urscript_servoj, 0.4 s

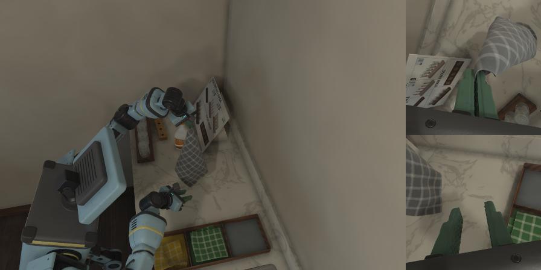R joints 143 25 -97 110 -112 54 65, 539 35 274, 66 48 -58, 59 -81 0, 30. L joints 153 27 -87 56 -92 113 -43, 585 290 444, 35 17 -92, -86 -33 -39, 2. Torso joints 425. Base. Camera 512 -706 1396, 9 70 -71, 99 -12 1
servoj([2.4983, 0.4377, -1.6922, 1.9240, -1.9506, 0.9377, 1.1284]) # right
rq_move(186) # right
servoj([2.6787, 0.4693, -1.5232, 0.9736, -1.6022, 1.9717, -0.7495]) # left
rq_move(251) # left
set_torso([0.425])
set_base([0.000, 0.000, 0.0000])

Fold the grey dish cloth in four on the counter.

servoj([2.6786, 0.4684, -1.5232, 0.9713, -1.6015, 1.9726, -0.7508]) # left
rq_move(254) # left
set_base([0.000, 0.000, -0.0001])
